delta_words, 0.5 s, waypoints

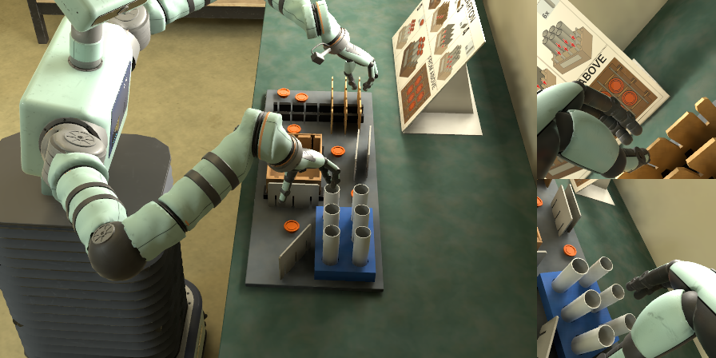R 55 931 968, 0 100 0, 89 0 45, 81, tips 13 -10 103, 18 89 104, 3 90 105. L 201 1039 1435, 7 100 0, -100 7 5, 12, tips 13 -27 105, 20 -51 105, 5 -52 105. Base. Camera 1146, -1 68 73, 100 2 0

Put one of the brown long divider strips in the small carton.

R right 0t500500500i500500500m500500500 L right 2 down 29 near 2 tipaway 0t500500500i500500500m500501499 B500500500
